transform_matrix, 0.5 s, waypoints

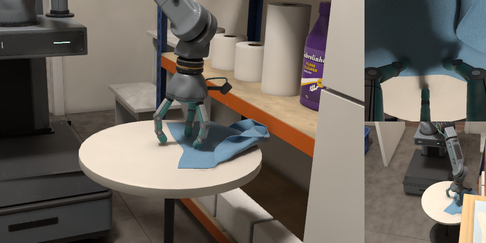R 629 298 482, 0 -6 -100, 78 -63 4, 72, tips 0 -44 146, 37 23 146, -38 23 147. Camera 1645 -152 896, -87 38 -32, 39 92 3
matrix: 0.629 0.778 -0.005 0.629 0.776 -0.628 -0.064 0.298 -0.053 0.037 -0.998 0.482; gripper: 0.072; thumb: 0.000 -0.044 0.146; index: 0.037 0.023 0.146; middle: -0.038 0.023 0.147

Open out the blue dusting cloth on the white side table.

matrix: 0.256 0.966 0.019 0.608 0.965 -0.255 -0.066 0.390 -0.059 0.036 -0.998 0.478; gripper: 0.074; thumb: 0.000 -0.045 0.147; index: 0.038 0.023 0.147; middle: -0.039 0.023 0.147
